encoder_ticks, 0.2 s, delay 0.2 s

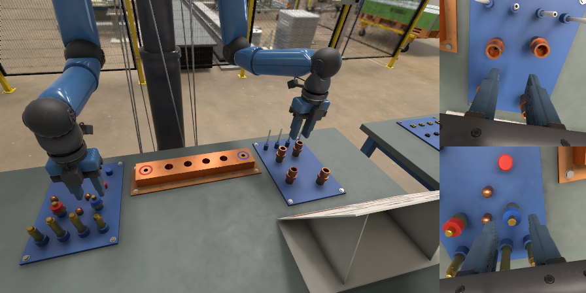R joints 1 10 86 0 -96 -1, 501 -222 74, 0 0 -100, 0 100 0, 40. L joints 26 8 98 0 -106 -26, 444 393 128, 0 0 -100, -1 100 0, 34. Torso joints 845. Base. Camera 912 -15 539, -72 22 -65, 25 97 5
2058,2166,3022,2049,953,2039,40,2346,2142,3163,2051,841,1756,34,845,0,0,2048

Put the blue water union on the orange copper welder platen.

2058,2165,3017,2049,959,2038,40,2444,2116,3199,2047,829,1657,34,845,0,0,2048
